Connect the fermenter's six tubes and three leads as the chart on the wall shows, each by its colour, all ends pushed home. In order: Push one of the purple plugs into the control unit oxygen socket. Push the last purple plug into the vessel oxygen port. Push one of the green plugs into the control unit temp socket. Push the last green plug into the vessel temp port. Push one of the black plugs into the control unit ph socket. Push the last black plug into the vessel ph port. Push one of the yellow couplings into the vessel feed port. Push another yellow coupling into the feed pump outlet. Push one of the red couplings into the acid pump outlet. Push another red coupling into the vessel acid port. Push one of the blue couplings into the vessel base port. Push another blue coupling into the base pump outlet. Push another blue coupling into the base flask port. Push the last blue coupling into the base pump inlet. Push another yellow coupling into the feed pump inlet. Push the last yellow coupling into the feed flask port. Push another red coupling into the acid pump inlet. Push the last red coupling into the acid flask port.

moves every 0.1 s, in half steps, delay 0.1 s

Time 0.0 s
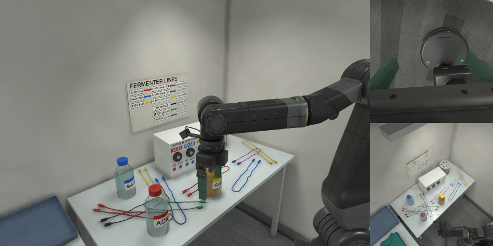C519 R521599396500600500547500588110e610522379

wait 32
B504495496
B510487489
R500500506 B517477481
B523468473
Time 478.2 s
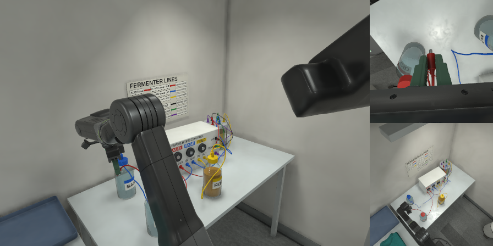C519 R435620453513599508457498590012e477536374

R570484487514488469500
R570488490514488469500
R569492491516488469500
R569496491518488471500
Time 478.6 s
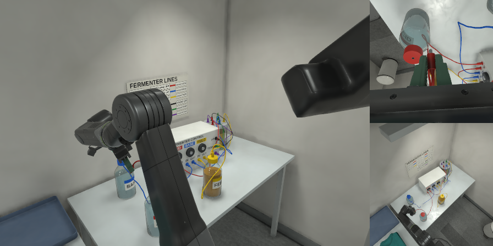C519 R451617451534592521449500586012e482532368

R563506492517490472500
R556518494517490472500
R548524497515490476500
R540526497516492482500
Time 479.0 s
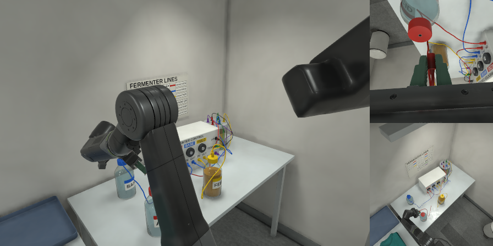C519 R464619450550579535442500581012e484530365

R530522497512496486500
R517514496507498492500
R508506497
R504500498501500498500
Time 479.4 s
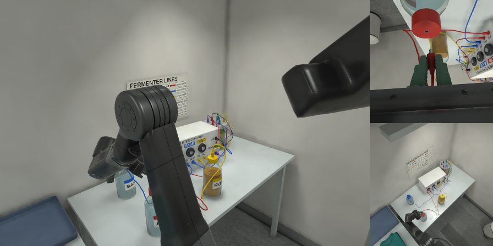C519 R469624450555572543439499579012e483530366

hold
hold
hold
hold
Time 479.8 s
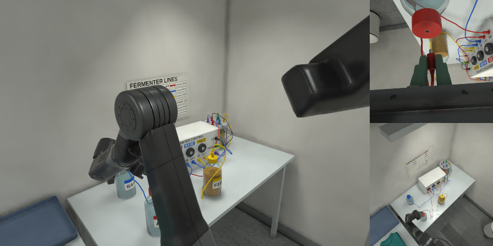C519 R469624450555572543439499579012e483531366

hold
hold
hold
hold
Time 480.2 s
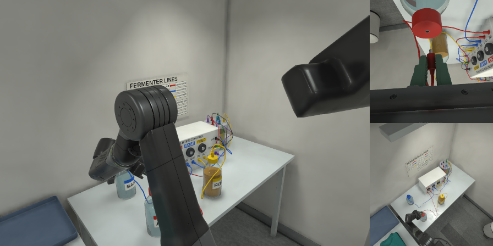C519 R469624450555572543439500579012e483531366

hold
hold
hold
hold
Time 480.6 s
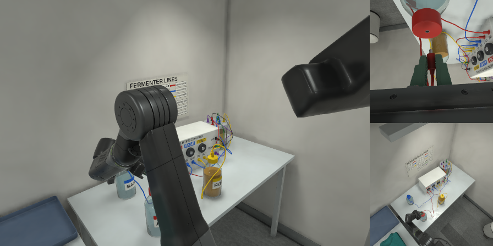C519 R469624450555572543439499579012e483531366

hold
hold
hold
hold
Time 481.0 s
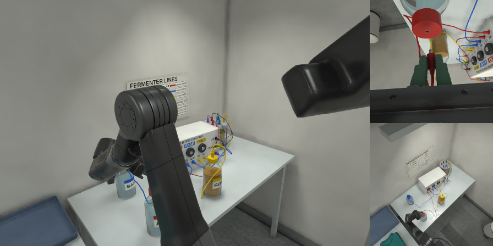C519 R469624450555572543439499579012e483531366

hold
hold
hold
hold
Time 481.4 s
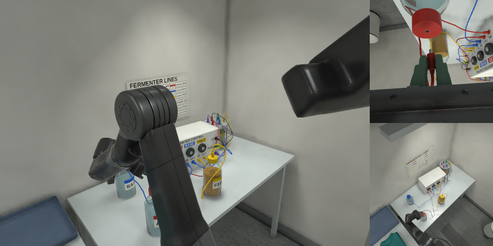C519 R469624450555572543439499579012e483531366

hold
hold
hold
hold
